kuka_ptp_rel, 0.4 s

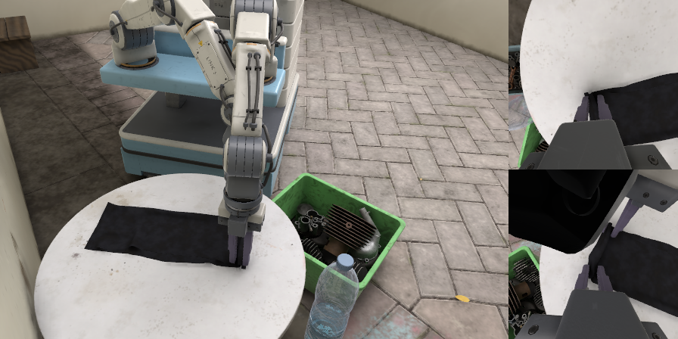R joints -50 58 73 -32 26 54, 743 273 336, 47 19 -86, 37 -93 0, 15. L joints 10 56 69 1 51 -11, 838 282 334, 7 0 -100, -1 -100 0, 16. Torso joints 163. Camera 1322 391 960, -77 -14 -62, -21 98 4

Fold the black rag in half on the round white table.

R: PTP_REL {A1 0.44, A2 -0.65, A3 1.36, A4 -0.17, A5 -0.76, A6 -0.13}
R: GRIP(0.7)
L: PTP_REL {A1 -0.57, A2 -0.26, A3 0.54, A4 -0.03, A5 -0.33, A6 0.56}
L: GRIP(7.6)
